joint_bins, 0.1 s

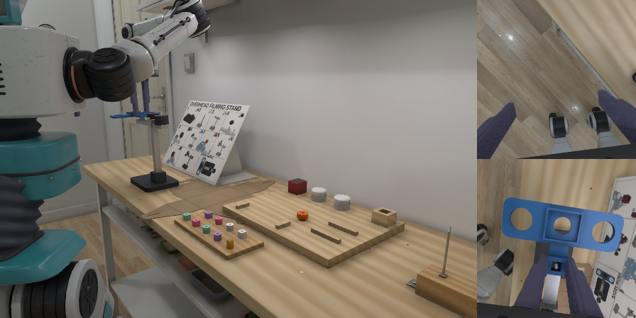R joints -54 146 62 89 118 -87 13, 490 -203 247, 0 -2 -100, 56 -83 2, 27. L joints 90 17 -64 78 84 -115 59, 508 92 247, 0 0 -100, 0 -100 0, 128. Torso joints 304. Base. Camera -729 -469 359, 97 -5 -23, -6 -100 -1

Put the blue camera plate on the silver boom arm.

127 128 128 128 128 129 128 1 128 128 128 128 128 128 128 255 128 128 128 128
